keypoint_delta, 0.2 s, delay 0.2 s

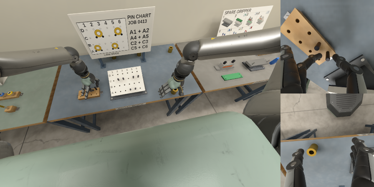R 210 567 329, 0 100 0, -98 0 -20, 126, tips 0 -75 145, 23 74 147, 0 74 147, -23 74 147. L -356 636 405, 0 100 -1, 55 0 84, 28, tips 0 24 145, 23 -98 133, 0 -22 146, -23 -103 129. Base. Camera 1511, 0 87 48, 100 0 0

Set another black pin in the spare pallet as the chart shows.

R500500499t500500500i500500500m500500500r500500500 L501502499501499505496499497t500500500i500495495m500500500r500500500 B500500500
